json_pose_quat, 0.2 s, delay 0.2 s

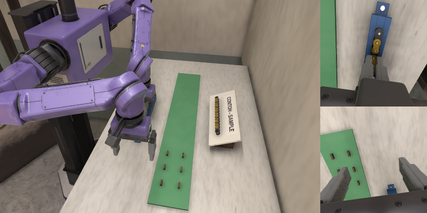R 463 -406 133, 0 0 -100, -99 -10 0, 94. L 396 -153 62, 0 0 -100, -99 -10 0, 8. Base. Camera 656 -802 643, -22 75 -62, 96 28 0
{"right": {"position": [0.463, -0.406, 0.133], "rotation": [0.000, 0.743, -0.670, 0.000], "gripper": 0.094}, "left": {"position": [0.396, -0.153, 0.062], "rotation": [0.001, -0.743, 0.669, 0.000], "gripper": 0.008}, "base": [0.000, 0.000, 0.000]}

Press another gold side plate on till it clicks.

{"left": {"position": [0.396, -0.154, 0.060], "rotation": [0.000, -0.743, 0.669, -0.002], "gripper": 0.009}}
